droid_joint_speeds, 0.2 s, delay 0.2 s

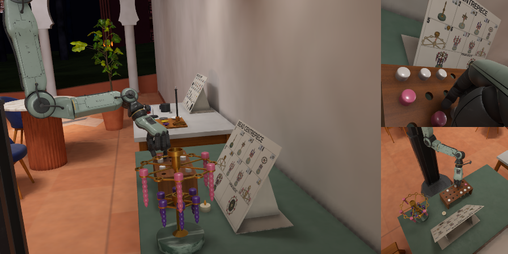R joints -17 -3 96 -35 -76 67, 523 28 139, 2 -2 -100, 70 -72 3, 21, tips 19 28 148, 20 85 150, 8 52 89, -13 49 79. Torso joints 819. Camera 400 -1418 594, 17 96 -23, 98 -19 -5

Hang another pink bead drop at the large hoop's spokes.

[0.00, 0.01, -0.04, 0.00, 0.02, 0.02, 0.85, 0.000, 0.011, 0.000, 0.000, -0.011, 0.000, 0.000, 0.000, 0.000, 0.000, 0.000, 0.000, 0.000]
